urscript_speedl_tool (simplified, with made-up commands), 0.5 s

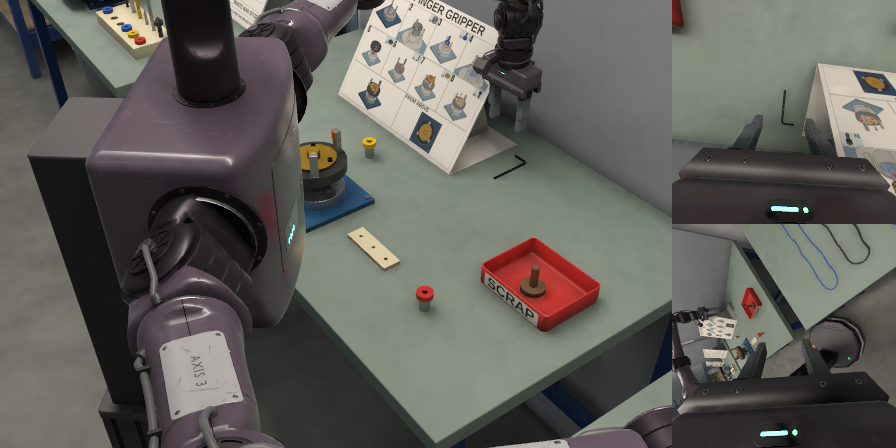R 236 664 417, 8 71 70, -8 71 -70, 50. L 300 824 1335, 1 100 0, -57 1 82, 60. Base. Camera 963, -3 63 78, 100 4 0

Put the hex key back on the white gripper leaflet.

right: speedl(in_tool([0.000, 0.000, 0.000, 0.00, 0.00, 0.00]), a=5)
right: rq_move(138)
left: speedl(in_tool([-0.002, 0.000, -0.006, 0.00, 0.00, 0.00]), a=5)
left: rq_move(115)
set_base([0.000, 0.000, 0.000])
